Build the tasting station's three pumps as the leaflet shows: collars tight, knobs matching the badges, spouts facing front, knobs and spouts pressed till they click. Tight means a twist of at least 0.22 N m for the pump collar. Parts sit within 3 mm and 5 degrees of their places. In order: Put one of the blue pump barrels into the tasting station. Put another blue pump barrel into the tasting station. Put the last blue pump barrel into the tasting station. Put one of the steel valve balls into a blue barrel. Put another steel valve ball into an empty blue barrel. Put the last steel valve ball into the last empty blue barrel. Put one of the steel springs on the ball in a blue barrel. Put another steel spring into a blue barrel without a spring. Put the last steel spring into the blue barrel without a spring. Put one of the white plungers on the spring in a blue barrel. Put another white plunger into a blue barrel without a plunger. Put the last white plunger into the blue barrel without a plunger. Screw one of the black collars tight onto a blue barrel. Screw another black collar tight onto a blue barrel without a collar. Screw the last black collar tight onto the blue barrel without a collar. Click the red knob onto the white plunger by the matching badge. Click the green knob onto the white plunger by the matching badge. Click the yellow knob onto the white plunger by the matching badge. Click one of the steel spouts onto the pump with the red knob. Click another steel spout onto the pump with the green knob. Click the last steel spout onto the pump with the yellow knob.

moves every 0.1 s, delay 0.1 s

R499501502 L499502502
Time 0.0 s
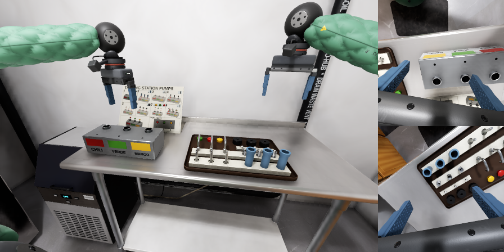C525 R577528376499600500412499547110e647528291 L434538382499600499412500548110e330506313 E529524

L499501501 B501503502
B500510509
B498520519
B495529528
B493537535
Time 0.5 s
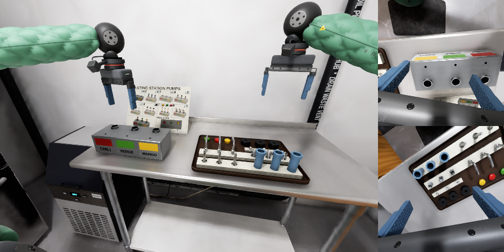C525 R576529376498600500412499547110e647528289 L433537382498600499412499547110e331506314 E529524

R495497497 B493543539
B491547546
B490547549
B489547549
B489545546
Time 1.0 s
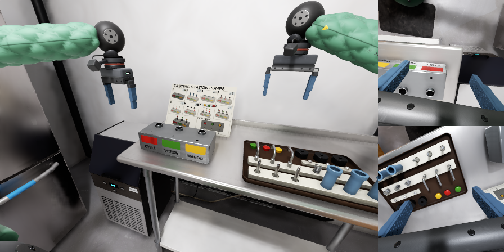C525 R578529375499600499412500547110e652528283 L434538380499600499412500547110e336505311 E529524

B490540542
B491534537
B493525527
B495517518
hold
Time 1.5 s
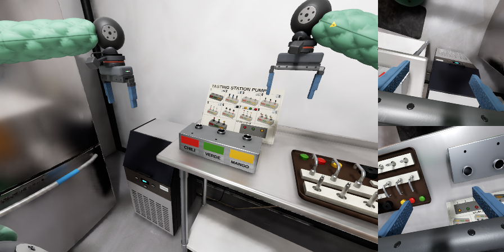C525 R579528372499600500412500547110e652528285 L436538378500600499412500548110e334503308 E529524

hold
hold
hold
hold
hold
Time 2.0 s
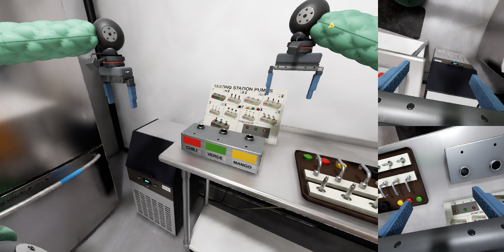C525 R578528373499600499412499547110e649527285 L434537379499600499412500547110e331504308 E529524

hold
hold
hold
hold
E498500
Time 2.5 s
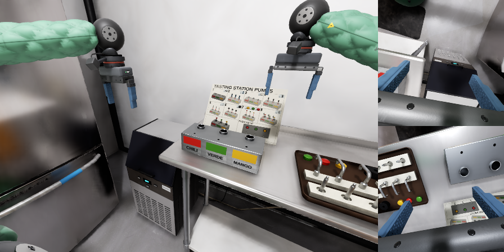C525 R578528373499600499412499547110e650527285 L434538379499600499412500547110e331504308 E529524

E481501
E452504
E419506
E397508
E394508
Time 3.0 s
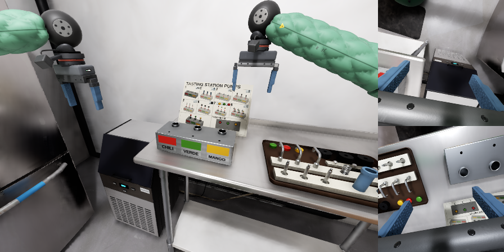C527 R533528391499600499402499521110e627527327 L394537355500600499402500521110e315504258 E512526

E412507
E444505
hold
hold
hold
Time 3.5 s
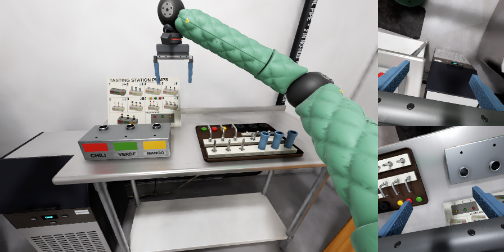C528 R481527394500600499401499490110e589526362 L359537318500600499401500490110e314503202 E494527

hold
hold
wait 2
Re500489497
Re504477493
Re504472491
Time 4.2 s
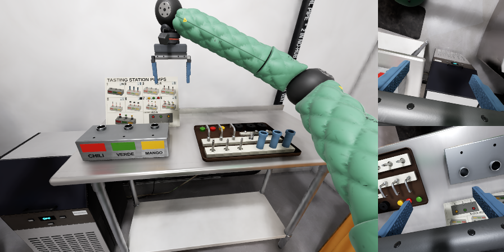C528 R480527394500600499401500489110e589524362 L358536317500600499401500489110e314503200 E494527

Re504472490
Re503472489
Re501473489
Re499473489
Re498473489
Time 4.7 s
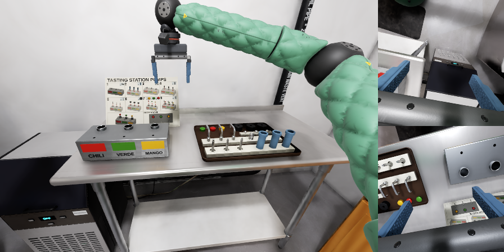C528 R480527394500600499401500489110e594508355 L358536318500600499401500489110e314503201 E494527

Re497473488
Re496474488
Re495481491
hold
hold
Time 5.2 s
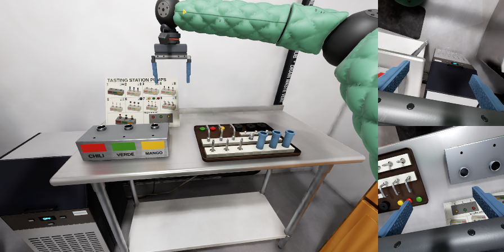C528 R480527394500600499401500489110e595493348 L358537318500600499401500489110e314503201 E494527

hold
hold
hold
R505500498500500500460
R509502498500501500460
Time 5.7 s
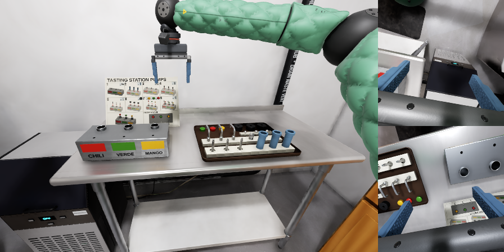C528 R480527394500600499401499489110e595492347 L358536318500600499401500489110e314503201 E494527

R514504498500501500460
R520507498500502500460e512505498
R527510497500502500473e519507496
R533512496500502500500e525511496
R538515495500503500500e529513494
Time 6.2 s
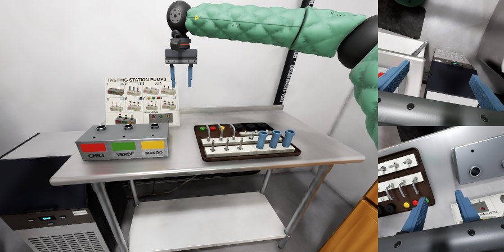C528 R492533393500600499400499493051e607495344 L358536318500600499401500489110e314503201 E494527

R544518495500504500500e534515491
R546518496500504500500e536517489
R548518496500504500500e536518488
R551520495500504500500e538519485
R551520494500504500500e537519483
